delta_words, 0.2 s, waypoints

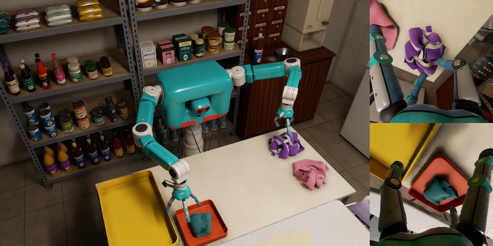R -33 1193 818, 6 98 -21, 97 0 26, 126, tips 0 -73 123, 96 0 109, 0 73 123, -96 0 108. L 520 1126 1306, 0 100 0, -99 0 -12, 34, tips 0 24 123, 97 0 108, 0 -23 123, -95 0 110. Base. Camera 1307, -1 64 76, 100 2 0

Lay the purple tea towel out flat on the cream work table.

R right 8 up 3 away 12 tipaway 1 ccw 1 close 7t500508500i500500500m500491500r500500500 L right 15 down 1 away 9 ccw 2 close 2t500499500i500500500m500501500r498500498 B500500500
